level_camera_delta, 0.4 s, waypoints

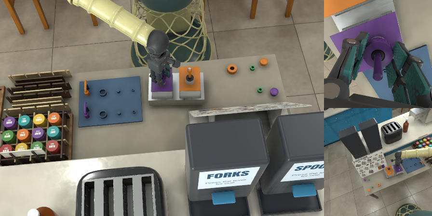R -77 1332 824, 1 100 -1, -60 0 -80, 40. Camera 2289, -5 89 45, 100 5 0

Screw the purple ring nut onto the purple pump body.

R500501500500598499490
